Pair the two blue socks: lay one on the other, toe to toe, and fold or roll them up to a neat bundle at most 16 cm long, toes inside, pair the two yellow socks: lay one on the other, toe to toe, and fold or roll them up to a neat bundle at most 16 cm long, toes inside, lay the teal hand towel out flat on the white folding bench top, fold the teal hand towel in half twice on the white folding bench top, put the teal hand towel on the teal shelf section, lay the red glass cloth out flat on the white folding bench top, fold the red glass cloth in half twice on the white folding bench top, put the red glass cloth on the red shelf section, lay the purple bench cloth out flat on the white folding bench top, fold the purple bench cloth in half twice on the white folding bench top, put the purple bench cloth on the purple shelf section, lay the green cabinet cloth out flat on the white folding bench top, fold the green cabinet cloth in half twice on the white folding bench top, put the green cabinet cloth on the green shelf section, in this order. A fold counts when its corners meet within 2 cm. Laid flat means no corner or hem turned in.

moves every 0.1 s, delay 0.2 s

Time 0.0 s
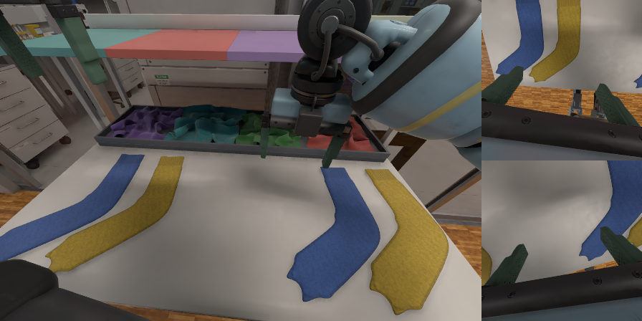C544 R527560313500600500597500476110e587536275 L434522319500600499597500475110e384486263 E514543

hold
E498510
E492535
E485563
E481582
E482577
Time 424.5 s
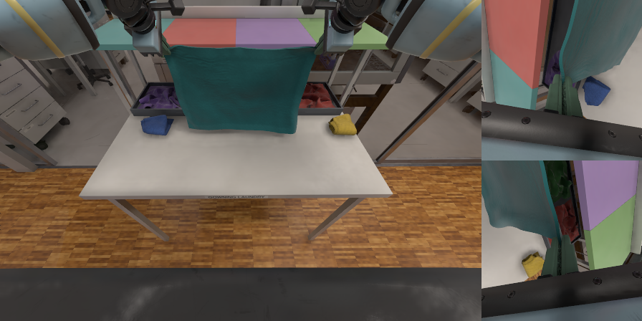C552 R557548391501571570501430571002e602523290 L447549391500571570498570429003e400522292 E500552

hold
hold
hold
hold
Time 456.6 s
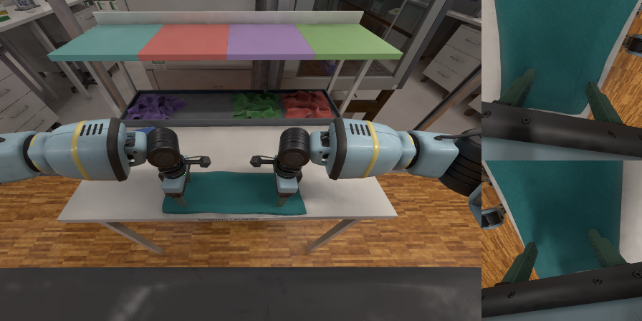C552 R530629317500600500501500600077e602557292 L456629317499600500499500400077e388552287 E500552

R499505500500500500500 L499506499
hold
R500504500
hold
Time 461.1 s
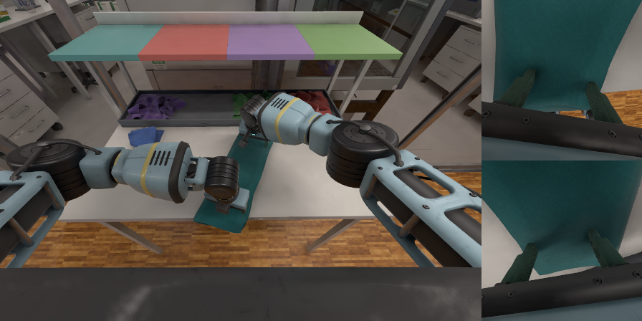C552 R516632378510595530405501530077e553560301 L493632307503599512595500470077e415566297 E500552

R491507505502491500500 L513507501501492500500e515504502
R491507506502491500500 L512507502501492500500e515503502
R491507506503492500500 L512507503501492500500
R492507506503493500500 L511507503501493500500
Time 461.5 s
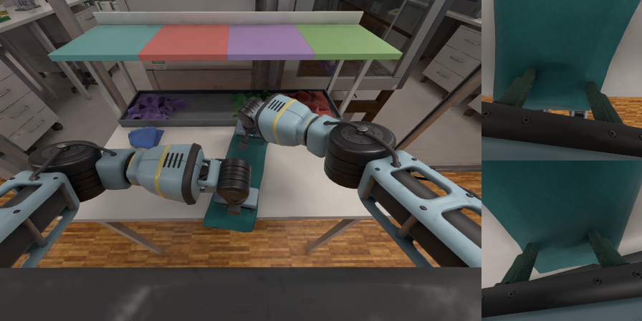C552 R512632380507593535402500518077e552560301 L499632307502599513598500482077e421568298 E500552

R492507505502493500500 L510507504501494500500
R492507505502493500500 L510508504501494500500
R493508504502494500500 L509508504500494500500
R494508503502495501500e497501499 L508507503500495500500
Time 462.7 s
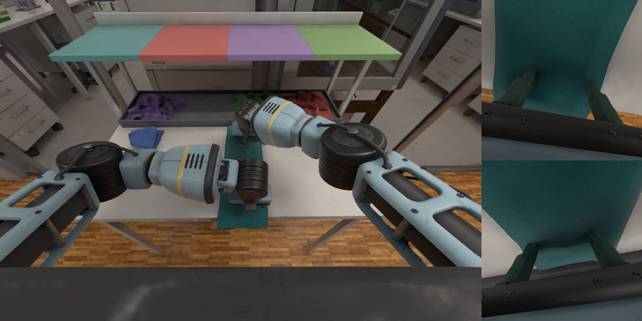C552 R507632383501590543400501500077e549561300 L506633309500599517600500500077e430570299 E500552

R503484497499503502500 L496485499500503500500
R504483496500503502500 L496485498501504501500
R505487494500504503500 L496488498501505501500
R508491492500505503503 L495492499501506501503
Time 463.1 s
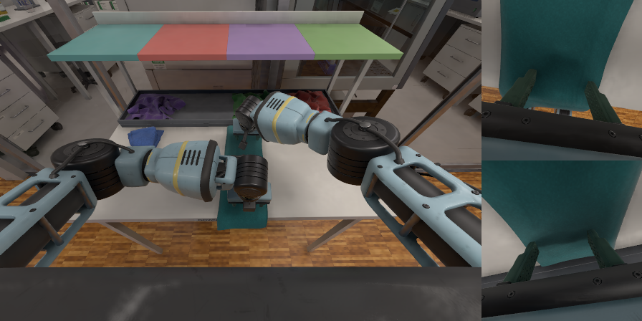C552 R508628382500591542400499503074e554557301 L505629308500599516600500497074e429568299 E500552

R510491490501507504496 L492494499501507502496
R513493487501509504500 L490495498502508503500
R517493485502510505500 L488495498503510503493
R518494482502511506500 L487496498504511503500e489489501
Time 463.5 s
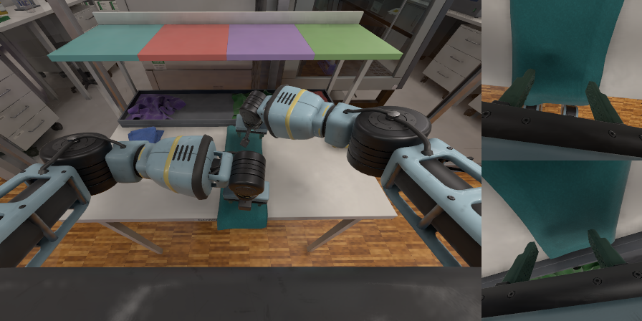C552 R511623378499590543401494511070e564553302 L503624308500598518599502488075e426565299 E500552

R519495480502512506496 L486497498504512503500
R520495479502513506500e532491495 L486496498505514504500
R521496478502514506500 L486497498505514504497
R521496477502514507500 L486497497505514504507
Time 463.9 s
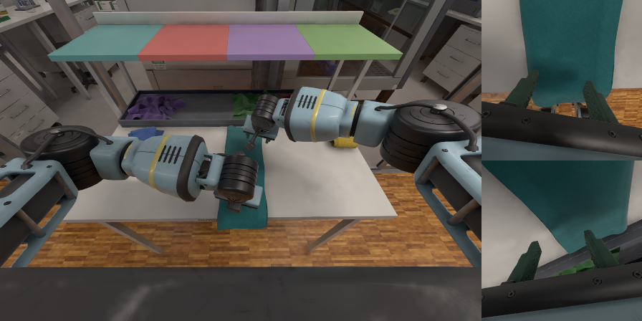C552 R518620371499589546405485527066e578550301 L498622307499597524596508472068e422561300 E500552

R519496476503514507497 L486497497505515505500
R517497476503513507500 L488497497505515505500
R514498476502513507500 L489498497506514505496
R511498476502512508500 L491499496506514505500
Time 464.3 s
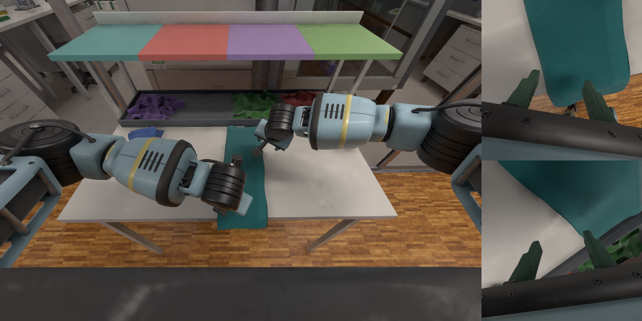C552 R527617361500587550414475544063e591548297 L492620306499595531587517453065e417557299 E500552

R507499476502511507496 L493499497505513505496
R504501477502510507500 L495499497505512505500e500491502
R501501478502509507500e511504494 L496500496505512506500
R499501477503508508500 L497500496506513507500
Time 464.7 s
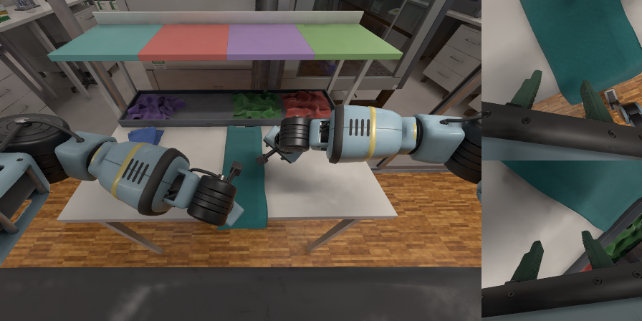C552 R532616351500585553427464558059e601549293 L488619304500592540574527438059e414554299 E500552

R497501477504508509496 L498500497507513507497
R496504476504509509500 L498502496507513507507
R495502477504509509500 L498501496507514508500
R495504475504508510500 L498501495508514509500
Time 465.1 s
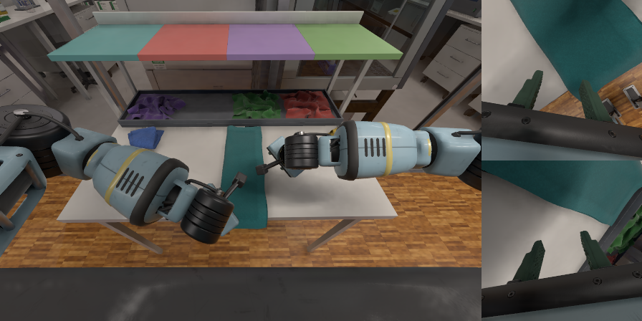C552 R531617341497582557440452564055e606552290 L487619303499588548558540428056e416551300 E500552

R495504474505508510497 L498502494509514509496
R494505474506508510507 L499502494509514509500
R493504475506508510500e498517496 L499502494508514509500
R493505475506508509500 L499503494508513508500
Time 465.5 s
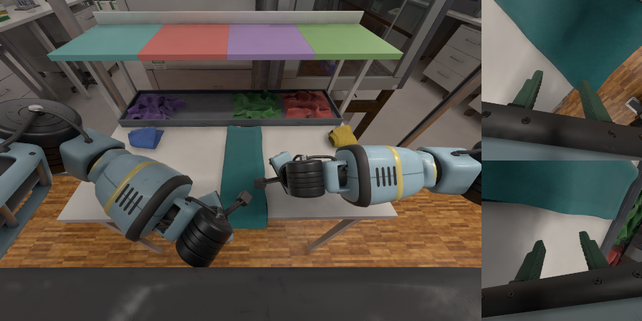C552 R529618330493577564456440567052e608559287 L486620300500581558536554424052e421549301 E500552

R493505475506507509497 L499503494509512508497e518497503
R493506474506506509500 L499503494509512508500e520498502
R494506474506506508500 L500502493509511507500e519500502
R494506475506506507500 L500503493508509506500
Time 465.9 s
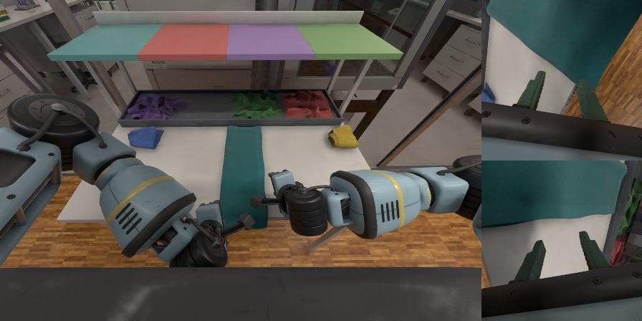C552 R526619319490570571473429565049e608567285 L485621298503573568514567427049e427548302 E500552

R494505478505505506500 L500503493508508505500
R496503486503502504500 L500502496505505503500e498518498
R499501495501500501503 L501501498501502501503e478529495
R500500500500500500500 L499501500500500500500e471533492
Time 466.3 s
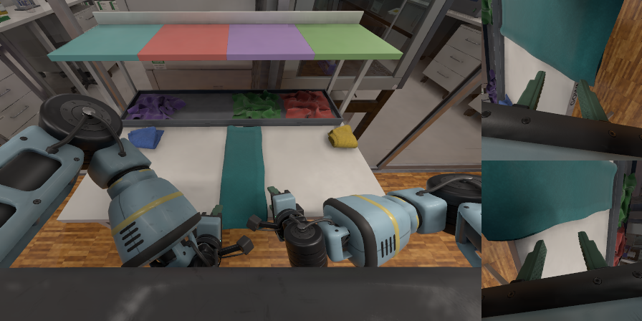C552 R524622309489562578487422561049e604577283 L485622295507564576497577436049e435549303 E500552

R499500501500500500495 L499501501500500499495e473534489
Le475534487
R500500500 L500500500e477534485
L501499500501500500500e473541479
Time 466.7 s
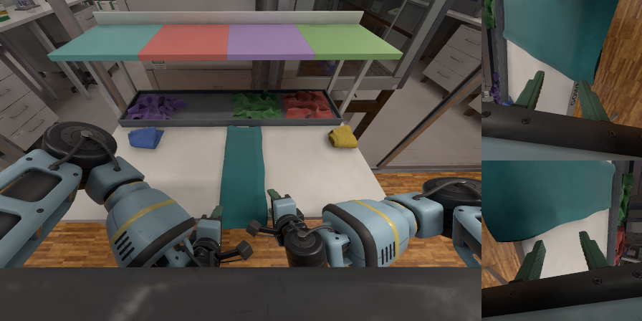C552 R523622307489561578489421560050e604578282 L486622294508564577495577437047e425562300 E500552

Le477538478
Le483531479
Le484531478
Le486529477
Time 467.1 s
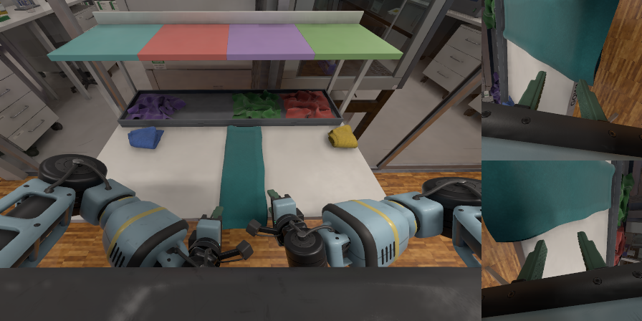C552 R523622308489561578488421560047e604578282 L486622294508563577495577437047e416576293 E500552

Le488529476
Le490528474
Le492527473
Le493526472
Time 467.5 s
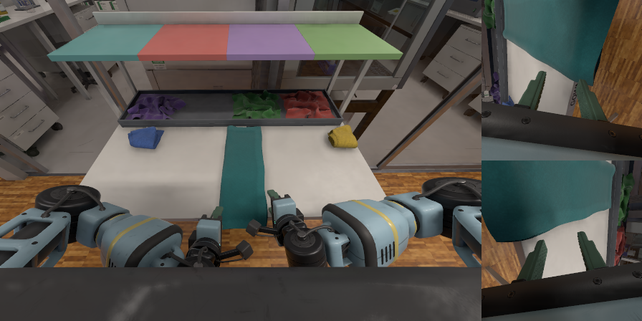C552 R523622307489561578488421560047e604578282 L486622294508563577495577437047e410589283 E500552

L500500500e495526471
Le497524470
Le499523469
Le501522467
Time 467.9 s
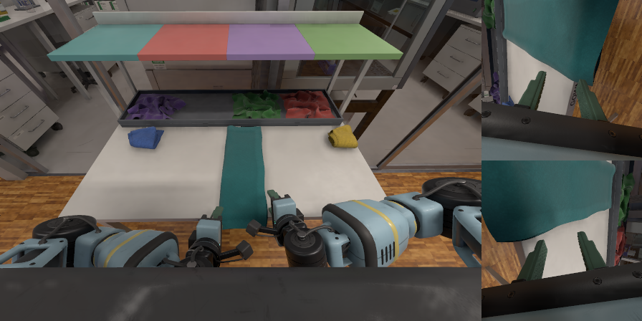C552 R523622307489561578488421560047e604578282 L486622294508563577495577437047e407601271 E500552

Le503522466
Le505520466
Le506519466
Le508518464
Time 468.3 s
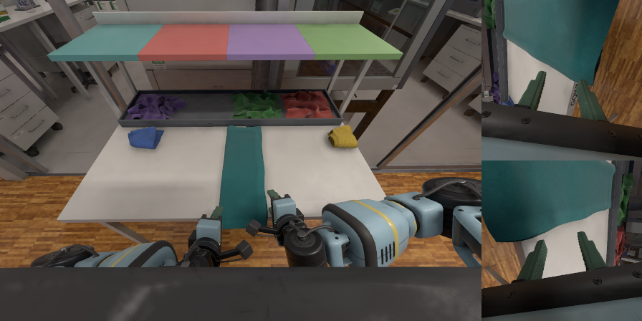C552 R523622308489561578488421560047e604578282 L486622294508563577495577437047e407611257 E500552

Le511516463
Le513515462
R500501499500500500503 L500500499501500500503e513512463
R498503491502501502500 L500501497503502501500e504506473
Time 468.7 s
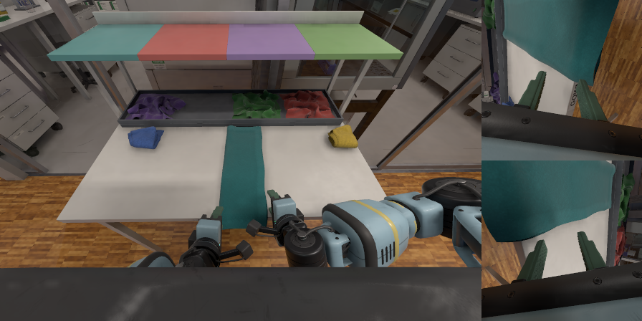C552 R523622307489561578488421560047e604578282 L485622294508563577495577437047e410618242 E500552

R496504482504502503500 L500502494506504502496
R495505477505502503495 L500504492507504501500
R496504477506501503500 L501504491507503499500
R496505475506500502500 L501504490507502499500
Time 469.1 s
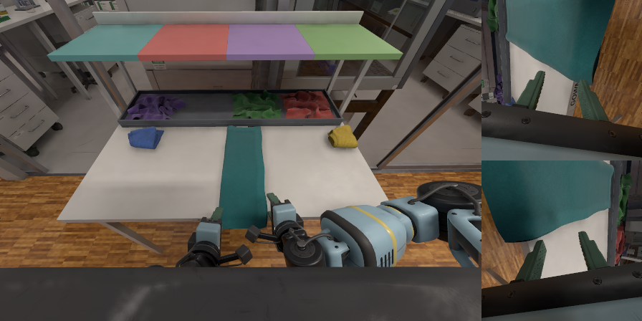C552 R522623304488559580491419558050e602582281 L485623293509560579492580440050e411621230 E500552

R495505474506499501500 L501505488507502499500
R495505475506498501500e493523486 L501506488507502499500
R496506478506497501500e498524480 L500507489506502499500
R496507482506497500500e500520481 L501507491505502499500
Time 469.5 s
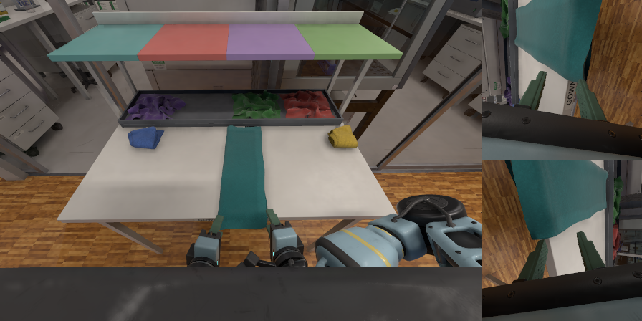C552 R520625293487551585494414551045e598590278 L486625289513552585491586449046e406620225 E500552

R497507487505498500500e499514485 L501507494505501499500
R497508494504499500500e501509488 L500508497504501499500
R498509498503499500500e504507490 L500510499503501499500
R499510501502499501500e505506491 L500511500502501500500
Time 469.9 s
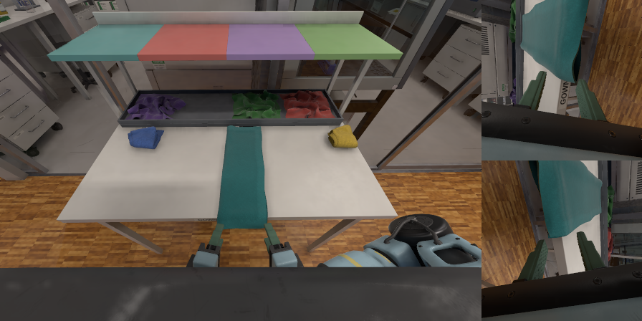C552 R519627285483544588493410543045e597599271 L486627285516544588491590457046e402618222 E500552

R500512501502499501500e506506490 L501512501502501500500
R500512502502499500500e505505490 L501511502502501500500
R499511501502499500500e504504491 L500510502502501499500
R499508501e503504491 L500509501
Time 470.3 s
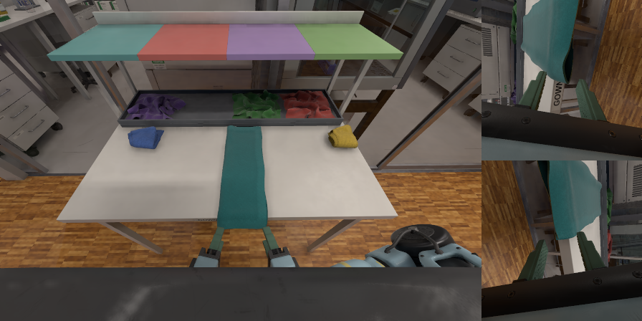C552 R518632285482540590493408539045e599601266 L486632285517540590491591460046e400617221 E500552

R500506501e504504492 L500506501501500500500
R500503501e503503495 L500503501
hold
hold
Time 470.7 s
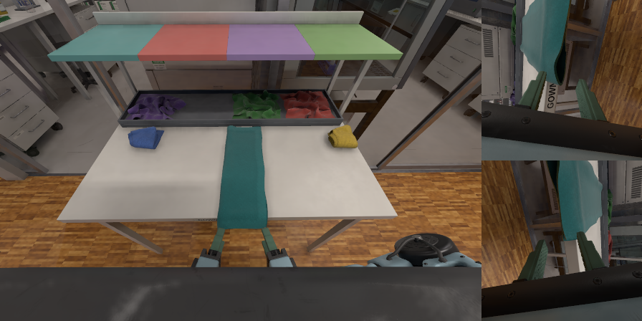C552 R518636286481538590492408538045e600603262 L486636285518538591492592463046e400617221 E500552

R499500503501500500500 L500501503
R499500506 L501502506
R499500509 L501502509
R499500511 L500502511500501499500
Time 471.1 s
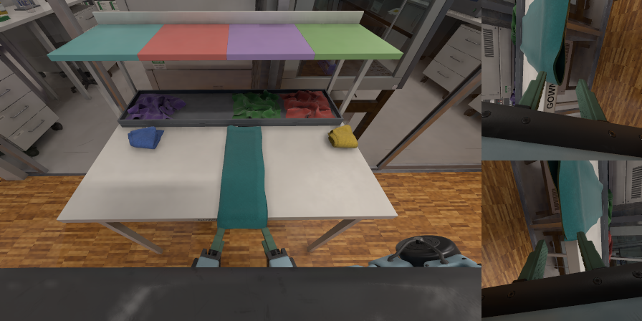C552 R518636286481538591492407537045e600604262 L486636286518538591492592463046e400617221 E500552

R499499513501500500500 L500501513
R499499515 L500500514500500500500
R500500516 L501499514
R500499515e502492508 L501499513
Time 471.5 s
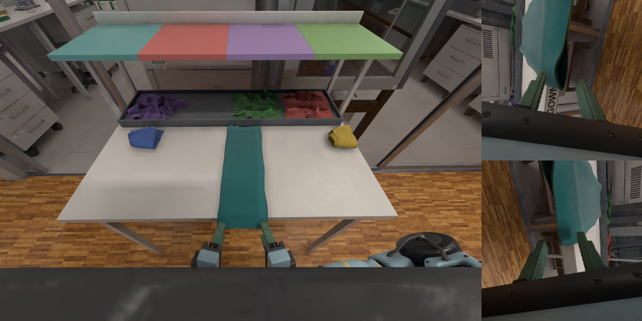C552 R517636291481537591492407536045e601602263 L487637291519538590492593463046e400617224 E500552

R500499512e501493508 L501499511
R499499509500500500495 L500500508500500500495
R500499504 L500499503
R500497500500500500491 L500496500500500500495
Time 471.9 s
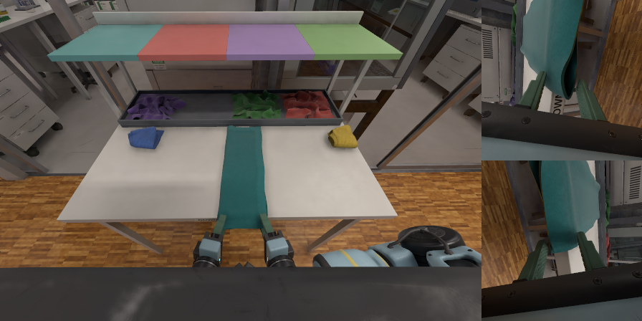C552 R517635297481537591492407536045e601600266 L487637296519538591492593463046e401617227 E500552

R500496499 L500495498
R500495499500500500495 L500494498500500500496
R501495498 L500493498
R501495498500500500495 L499492497500500500494
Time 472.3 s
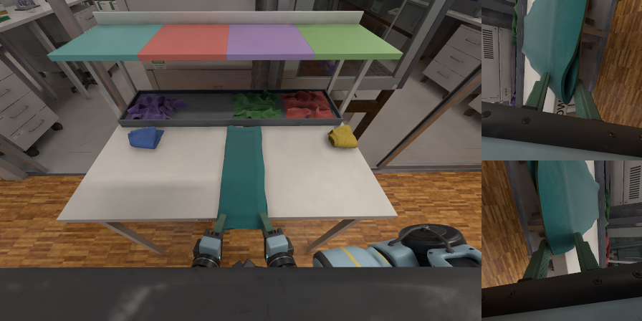C552 R517634298481537591492407536036e601599267 L487635297519538591492593463036e401617228 E500552

R500495498500500500496 L499494497500500500495
R500497498500500500492 L500497498500500500492
R500499498 L500499499
R500501498500500500482 L500500498500500500491
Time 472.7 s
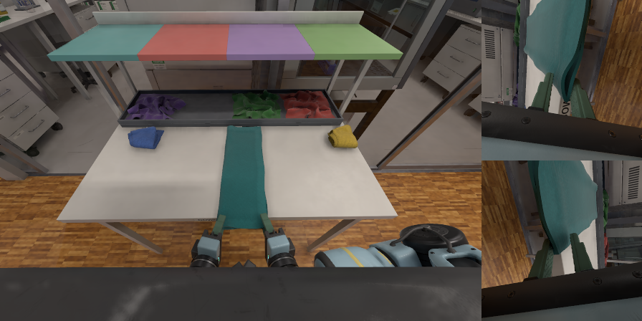C552 R517632297481537591492407536026e602599267 L487632296519538591492593463027e401617227 E500552

R500502498 L499502498e498499502
R500503499500500500495 L500503498500500500495
R500503499 L500502499500500500495
R500503499 L500502499
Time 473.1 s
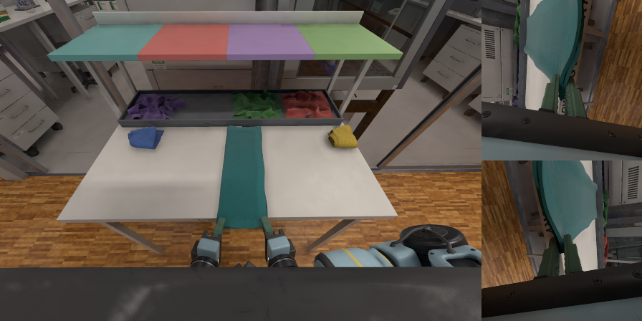C552 R517632296481537591492407536009e602599266 L487632295519538591492593463010e400617227 E500552

R500503499
hold
L500501500500500500490
hold
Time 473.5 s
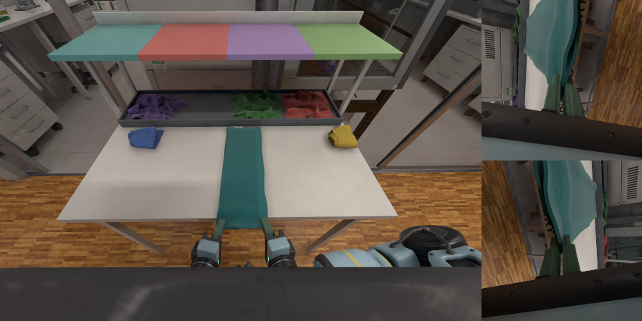C552 R517633296481536591493407535006e602600266 L487633294519538591492593463006e400617227 E500552

hold
hold
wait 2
R500500500497500500500 L500498502498500500500
R500498501496500501500 L500495503497499499500
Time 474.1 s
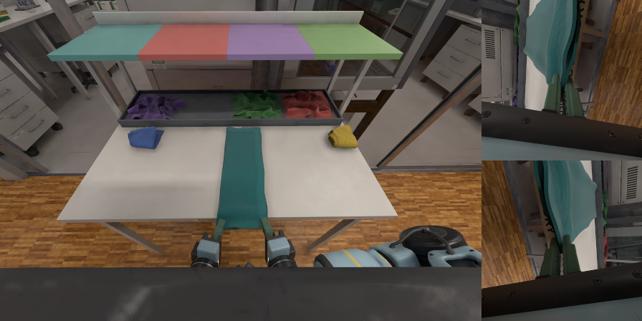C552 R517633296481536591493407535006e601600266 L487633294519538591492593463005e400617227 E500552

R500494503494500502500 L500491506495498498500
R500489505492501503500 L500489508493498497500
R500486507490502503500 L500485509491498497500
R500485508489502502500e502488511 L500484510490498497500
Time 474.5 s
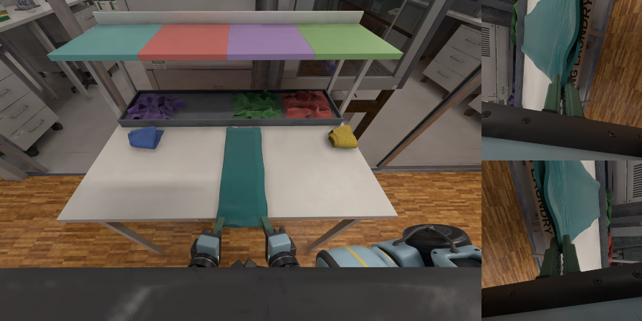C552 R517631297480542589495409542005e602599266 L486630296518543589494590458005e401617228 E500552

R500483508489501502500e502486512 L500482510490499497500
R500482509489501502500e502486512 L500482510490499498500
R500482510489501501500 L500481511489499499500
R500480512489500500500 L501480512489499500500
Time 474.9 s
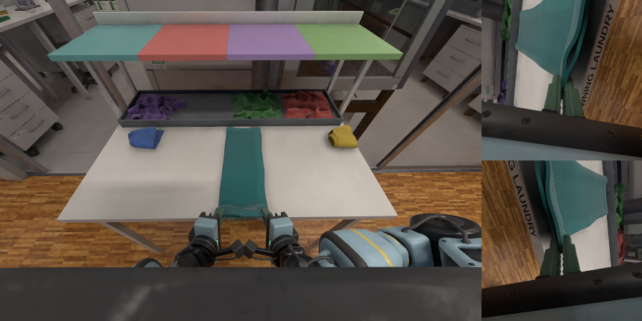C552 R517624300481555582499417555005e604594270 L486623300519554582499584445005e404618234 E500552

R500478514488500500500 L500478514488500500500
R500477516487500500500 L500477515487500500500
R500475517487500500500 L500475516487500500500
R500475516487500500500 L501475516487500500500
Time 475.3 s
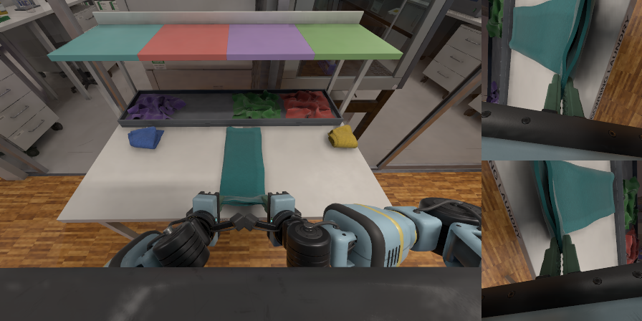C552 R517615306481567571500427569005e604588276 L486614306518567572500573432005e411618244 E500552

R500476515488500500500 L500476516488500500500
R500478514490500500500 L500478514489500500500e519486533
R500480512491500500500 L500478512491500500500e506477538
R500480511491500500500 L501479511491500500500e488463546
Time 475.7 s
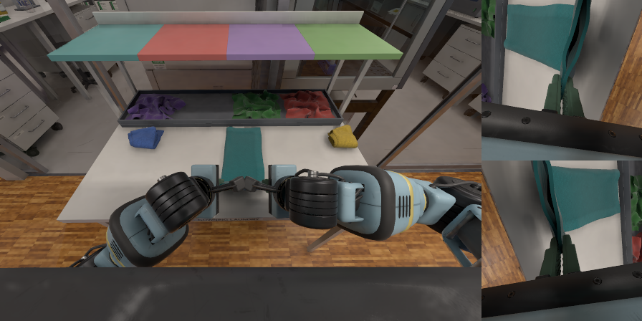C552 R517604313481579558500441580005e604579282 L487604313519579559500560420005e422615259 E500552

R500480511491500500500 L500479512491500500500e481456545
R500480511491500500500 L499480511491500500500e485459537
R500480510492500500500 L500481510492500500500e491466529
R500481509493500500500 L500482509492500500500e496470523
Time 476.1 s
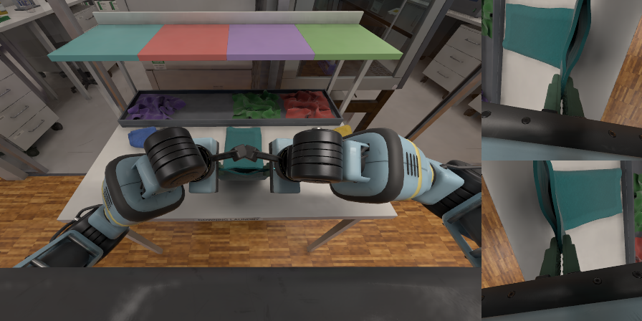C552 R518596317481586547500452588005e602572287 L487595318518586548499549413005e420601277 E500552

R500484509494500500500 L500483508493500500500e497475517
R500487508495500500500 L500485507495500500500e498480512
R500491505496500500500 L500490505496500500500e497485509
R500493503 L500494503e496490506
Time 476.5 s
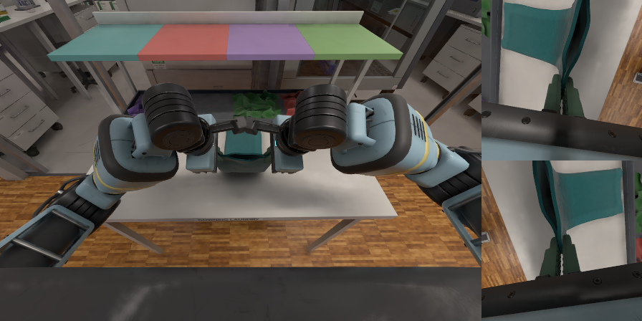C552 R518588322481590538500461592005e600567290 L487587321518590539499540408005e418587287 E500552

R500497501499500500500 Le497495503
R500499500
L500500500
hold
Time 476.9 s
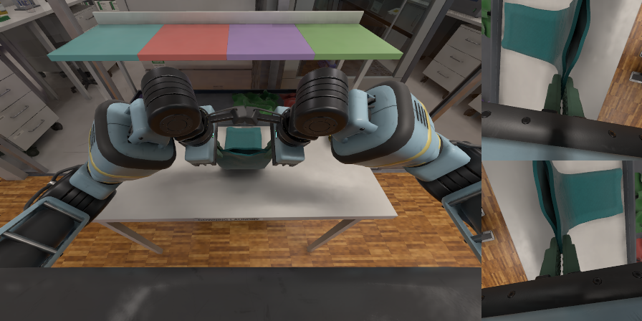C552 R518586323480591536500463593005e599564291 L487585323518591537500538407005e417582290 E500552

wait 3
R500501497499500499500 L500500497499500500500
R500501494498500499500 L500501494498500500500e495495501
R500501489498501499500 L500502489497500500500e492491502
R500502485497501499500e500498501 L499502486496500501500e490489503
R500503482496500499500e502492501 L499503482495500501500e491489503
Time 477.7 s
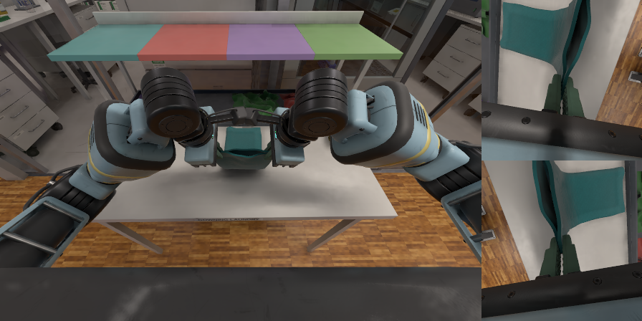C552 R518586321481592535499464593005e599564291 L487585321518592536499537407005e416582290 E500552

R500502480495500499500e504488502 L499502480495500501500e492489503
R500502479495501499500e502491502 L499503479495500501500e492490502
R499502479495501499500e501491502 L500504479495500501500e492489503
R499502481496500499500e501488502 L500504481495500501500e493488503
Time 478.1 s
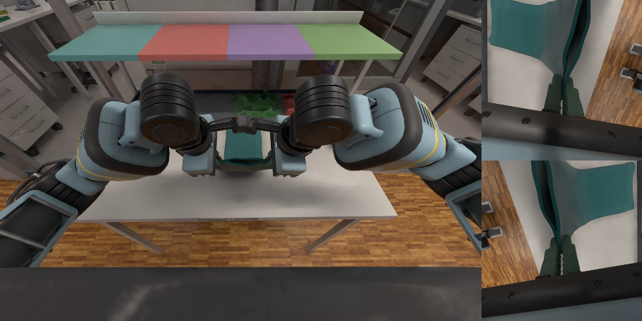C552 R517587314483594531500469595005e600562292 L486586314517594531499531405005e412577291 E500552

R500502483496500499500e501492502 L500503483496500500500e493488503
R500502487 L500502487497500500500e494489502
R500501492498500500500 L499501492497500500500e496492501
L500500497e498495501
